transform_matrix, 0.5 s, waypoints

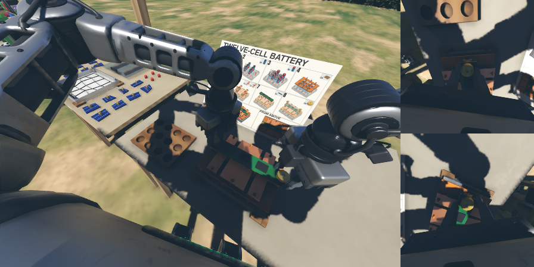R 300 -142 125, 0 0 -100, -95 -31 0, 42. L 364 48 125, 0 0 -100, 81 -59 0, 29. Base. Head 16 50. Camera 113 22 447, 61 18 -77, 28 -96 0
right matrix: 0.305 -0.952 0.002 0.300 -0.952 -0.305 -0.001 -0.142 0.001 -0.002 -1.000 0.125; gripper: 0.042
left matrix: 0.590 0.807 -0.002 0.364 0.807 -0.590 -0.003 0.048 -0.004 0.000 -1.000 0.125; gripper: 0.029
base: 0.000 0.000 0.000
head: 0.288 0.879

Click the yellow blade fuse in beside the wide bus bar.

left gripper: 0.042
head: 0.287 0.878
